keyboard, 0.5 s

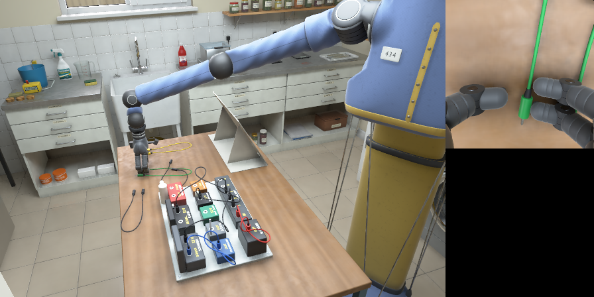R -413 868 1344, 0 100 0, 9 0 -100, 26, tips 0 -25 158, 15 24 160, -15 23 160. Base. Camera 871, -2 50 87, 100 3 0

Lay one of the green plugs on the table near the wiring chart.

> f3 w5 x1
